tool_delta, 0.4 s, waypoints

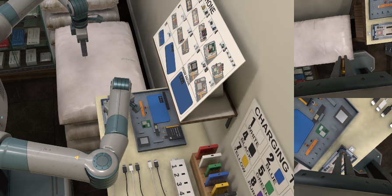R -74 1188 797, -8 99 8, -72 0 -70, 10. L -246 1079 1111, 0 100 0, 22 0 -98, 10. Base. Camera 1219, 4 79 62, 100 -5 0

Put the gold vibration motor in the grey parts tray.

R580451477505500538499 L500500500500500500490 B500500500
